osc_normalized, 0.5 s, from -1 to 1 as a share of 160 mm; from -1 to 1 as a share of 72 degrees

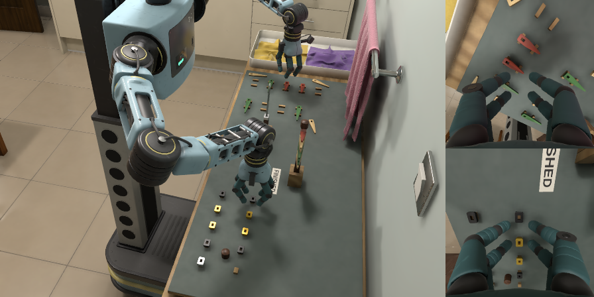R 389 -225 60, 1 0 -100, 100 6 1, 27, tips 19 -22 131, 19 21 131, -19 21 131, -19 -21 131. L 379 389 103, 0 0 -100, 63 -78 0, 28, tips 19 22 131, 19 -22 131, -19 -22 131, -19 22 131. Base. Camera 527 -1064 976, -20 73 -66, 96 27 2

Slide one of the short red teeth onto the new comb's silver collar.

[0.000, 0.000, 0.000, 0.000, 0.000, 0.000, 0.51, 0.000, 0.000, 0.000, 0.000, 0.000, 0.000, 0.000, 0.000, 0.000, 0.000, 0.000, 0.000, -0.003, -0.009, -0.056, -0.001, 0.001, 0.276, 0.50, 0.000, 0.000, 0.000, 0.000, 0.000, 0.000, 0.000, 0.000, 0.000, 0.000, 0.000, 0.000, 0.000, 0.000, 0.000]
